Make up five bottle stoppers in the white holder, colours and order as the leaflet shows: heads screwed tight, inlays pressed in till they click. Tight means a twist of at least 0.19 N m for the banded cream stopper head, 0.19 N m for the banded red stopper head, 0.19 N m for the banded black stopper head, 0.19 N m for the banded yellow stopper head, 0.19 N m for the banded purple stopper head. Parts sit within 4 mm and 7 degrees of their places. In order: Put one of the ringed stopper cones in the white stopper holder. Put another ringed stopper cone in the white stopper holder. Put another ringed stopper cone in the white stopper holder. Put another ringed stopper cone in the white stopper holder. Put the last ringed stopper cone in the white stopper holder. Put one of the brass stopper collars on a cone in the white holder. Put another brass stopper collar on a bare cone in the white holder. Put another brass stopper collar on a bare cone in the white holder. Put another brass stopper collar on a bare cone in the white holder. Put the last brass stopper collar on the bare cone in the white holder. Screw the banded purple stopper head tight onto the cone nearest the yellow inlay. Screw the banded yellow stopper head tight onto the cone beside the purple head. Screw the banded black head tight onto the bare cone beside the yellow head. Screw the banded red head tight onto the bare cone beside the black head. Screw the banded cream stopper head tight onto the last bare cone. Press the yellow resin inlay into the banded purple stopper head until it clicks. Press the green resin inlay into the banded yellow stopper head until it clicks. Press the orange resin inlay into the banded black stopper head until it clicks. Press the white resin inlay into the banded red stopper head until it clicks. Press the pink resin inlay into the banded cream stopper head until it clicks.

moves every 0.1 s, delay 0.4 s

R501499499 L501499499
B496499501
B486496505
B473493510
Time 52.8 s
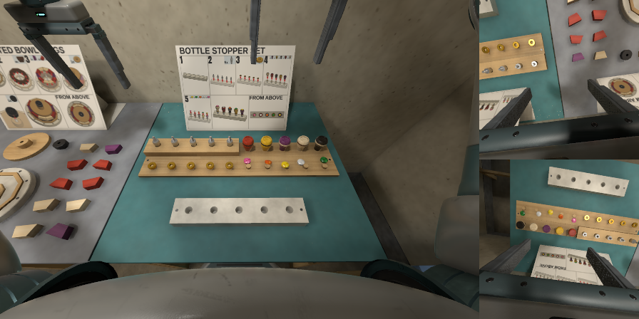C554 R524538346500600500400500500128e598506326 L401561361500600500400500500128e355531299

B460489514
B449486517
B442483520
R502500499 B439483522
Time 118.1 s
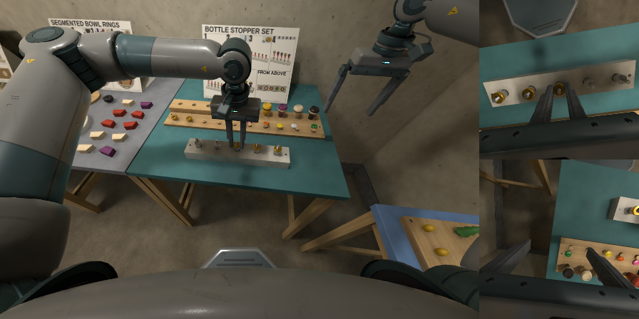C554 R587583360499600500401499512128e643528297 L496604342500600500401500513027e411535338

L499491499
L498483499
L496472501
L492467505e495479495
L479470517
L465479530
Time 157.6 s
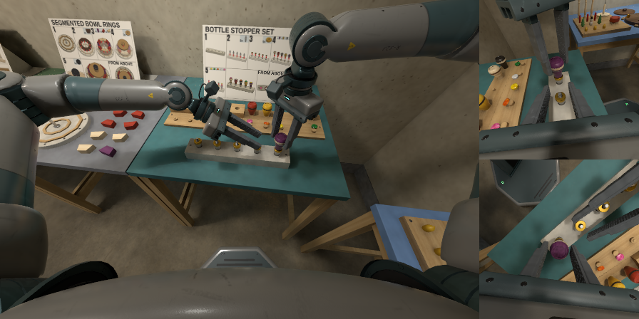C554 R531594338500600500429500570050e614521322 L515596340584553489487500401042e377548324

R500500499500417500500e499514504
R500500499500418500500
R500500499500422500500
R500499499501438500500
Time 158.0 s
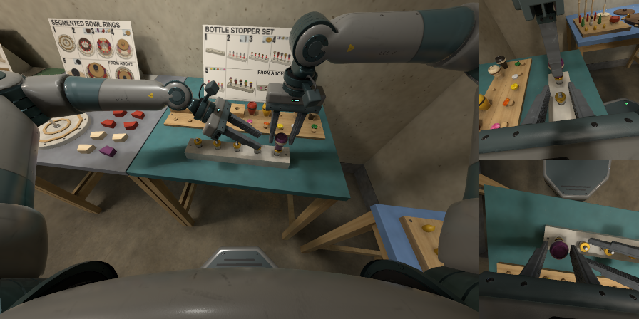C554 R531594338500600500400500501050e615525323 L515596340584553489487500401042e377548324

R500499499501458500460
R501499499501478500460
R500499499500490500490e500499500
R500499499500497500490
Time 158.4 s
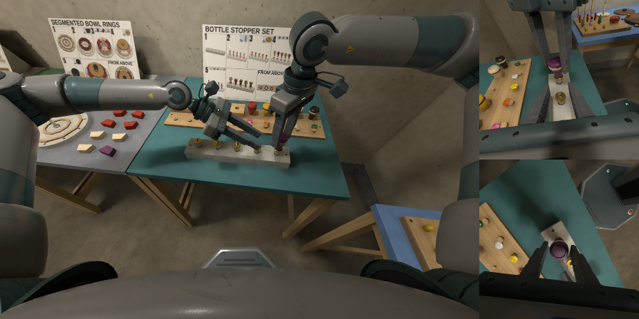C554 R531593338500600499435499424050e615529324 L515595340584553489487500401042e377548324

R500499499500499500490
hold
hold
hold
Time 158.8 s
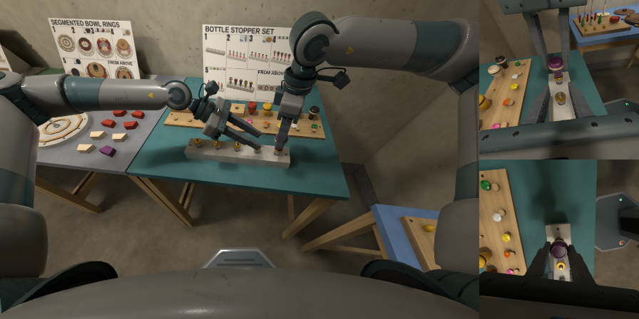C554 R531593338500600500466500406040e615530325 L515595340584553489487500401042e377548324

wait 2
R500502499500523500500
R500504499500546500500
R500505499500566500500e499493499
R500505499500575500500e498492499
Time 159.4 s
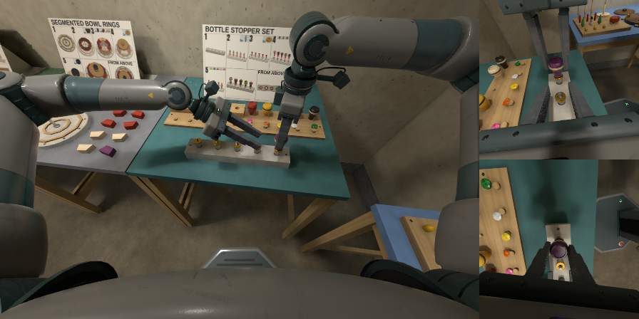C554 R531593338500600500467500406040e615530325 L515595340584553489487500401042e377548324

R500505499500578500500e499490498
R500505499499579500500e499490498
R500505499499580500500e499490498
R500505499500582500500e499490498
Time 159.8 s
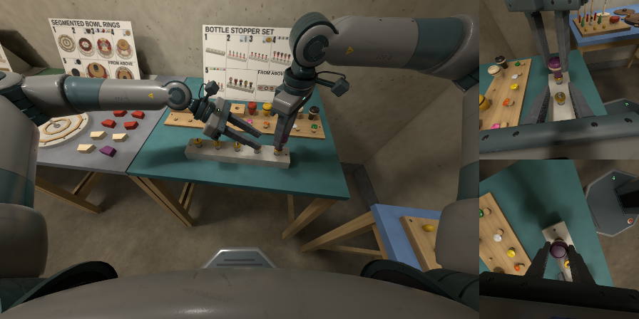C554 R531594338500600500429500429040e615529325 L515595340584553489487500401042e377549324

R500505498500583500500e499490498
R500505498500583500500e499488497
R500505498500583500500
R500505498500584500500
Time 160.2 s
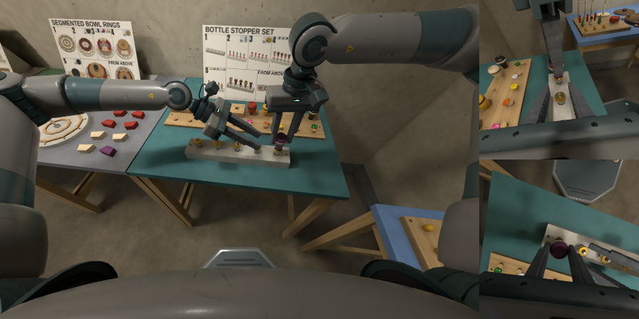C554 R531594338500600500401500515040e614524324 L515596340584553489487500401042e377549324

R500505499500584500500e498489498
R501505499500584501500e498489497
R501505499500584501500e498486496
R501505498500584500500e497485496
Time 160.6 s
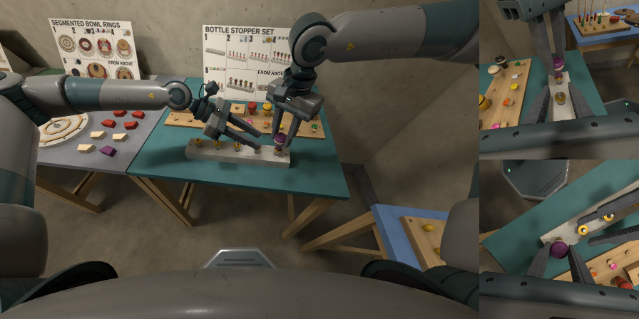C554 R531594338500600500439500579040e614520323 L515595340584553489487500401042e377549324

R500505498500584500500e496484496
R500505498500584500500
R500504498500584500500
R501504499500583500500e495486497
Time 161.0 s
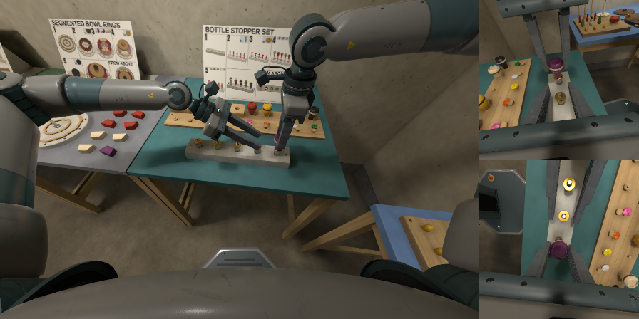C554 R531594338500600500533500594040e613514321 L515596340584553489487500401042e377549324

R501504499499583500500e494484496
R501504498499584500500e493481495
R500504498500584500500
R500504498500584500500
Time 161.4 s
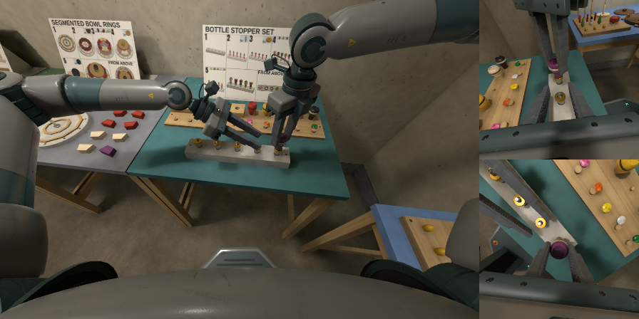C554 R531594338500600501594500535040e612509319 L515595340584553489487500401042e377549324

R500504498500584500500
R500504499500583500500e489481495
R500503499499569500500e490482495
R501501499499548500514
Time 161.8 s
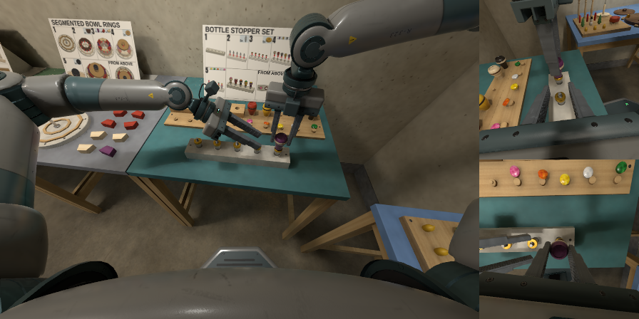C554 R531594338500600500592500460040e610504318 L515595340584553489487500401042e377549324

R501500499500527500510
R501499499500513500500
hold
R500498498
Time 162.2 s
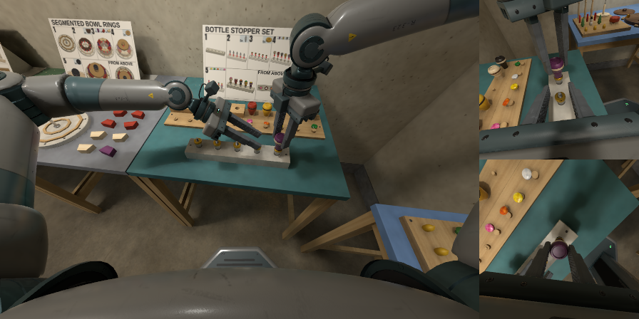C554 R531594338500600500534500406040e608498316 L515595340584553489487500401042e377549324

hold
hold
hold
R500499499500476500500
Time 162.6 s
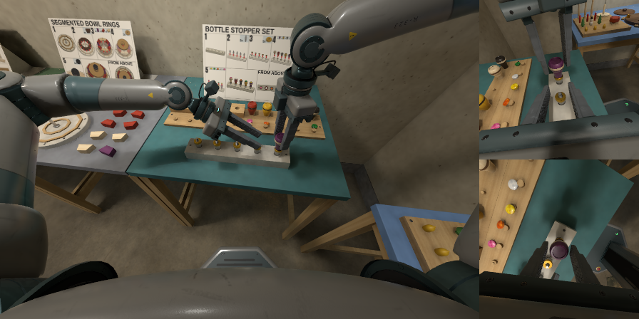C554 R531594338500600500518500402050e607495314 L515595340584553489487500401042e377548324

R500498499500451500500
R500498499500431500500
R500499500500422500500e510523509
R500499499500419500500
R500500499500417500500
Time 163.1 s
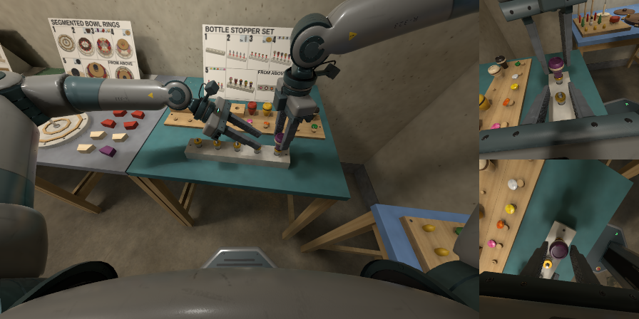C554 R531594338500600500528500404050e608497315 L515595340584553489487500401042e377548324

R500500499500417500500e507523508
R500500499500417501500
R500499499500417501500e506520506
R500499499500417500500
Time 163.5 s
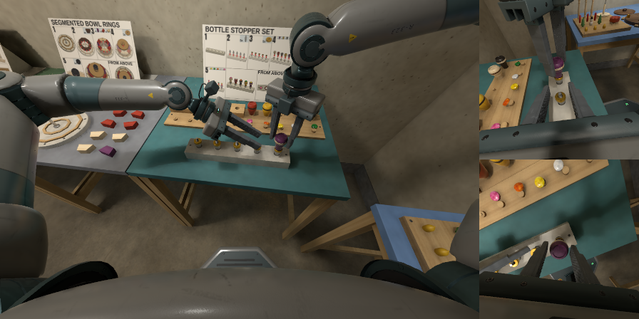C554 R531594338500600500588500453050e610504318 L515595340584553489487500401042e377548324

R500499499500417500500
R500500499500417500500e505519506
R500500499500417500500
R500500499500417500500
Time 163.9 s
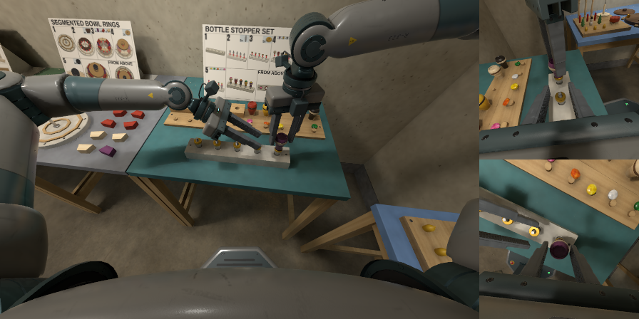C554 R531594338500600500592500538050e612510319 L515595340584553489487500401042e377548324

R500499499500417500500e503518505
R500499499500417500500
R500499499500417500500
R500499499500417500500e501517505
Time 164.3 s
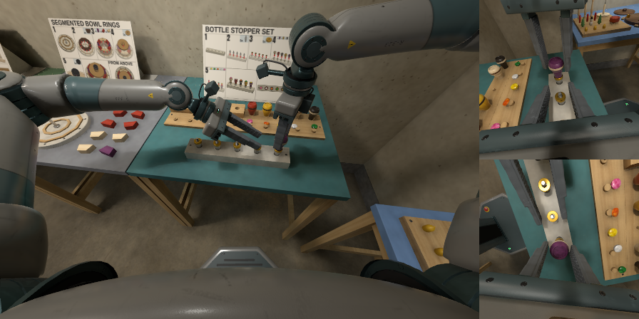C554 R531594338500600500530500596050e613516321 L515596340584553489487500401042e377548324

R500500499500417500500
R500499499500417500500e501514504
R500500499500417500500
R500499499500417500500
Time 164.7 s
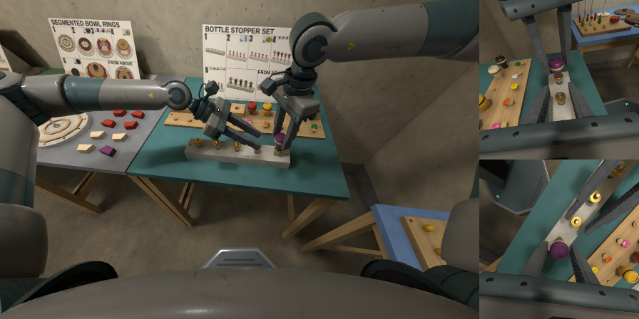C554 R531594338500600500445500584050e614521322 L515595340584553489487500401042e377548324

R500500499500418500500e500515504
R500499499500420500500
R500499499500421500500
R500499499500422500500e498513504
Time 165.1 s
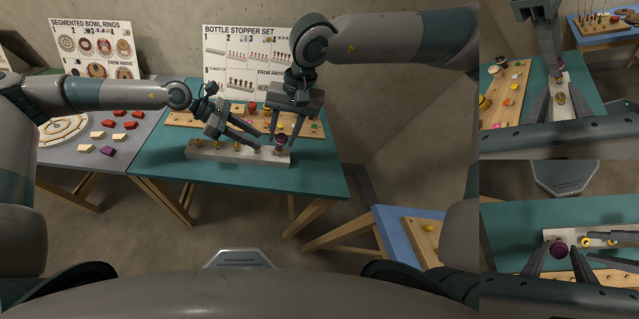C554 R531594338500600500403500522050e615525323 L515595340584553489487500401042e377548324

R500499499501437500500
R500500499501456500460
R500499499501476500460
R500499499500489500460
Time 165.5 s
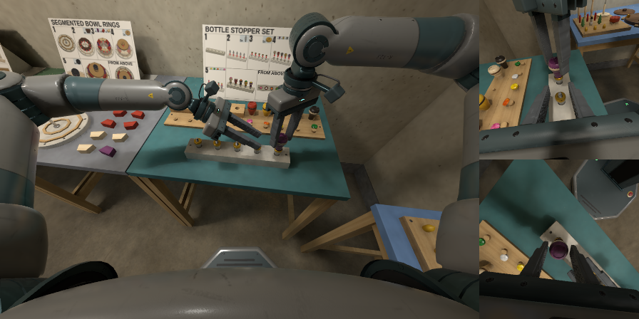C554 R531594338500600500419499441050e615529324 L515596340584553489487500401042e377548324

R500499499500496499490
R500499499500499499490
R500499499500500500490
R500499499500500500500
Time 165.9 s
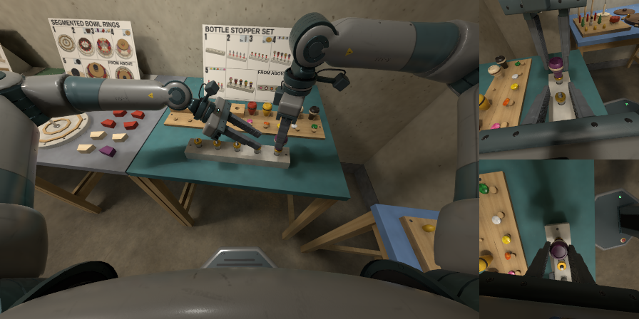C554 R531594338500600500463500407040e615532325 L515595340584553489487500401042e377548324

hold
hold
hold
hold
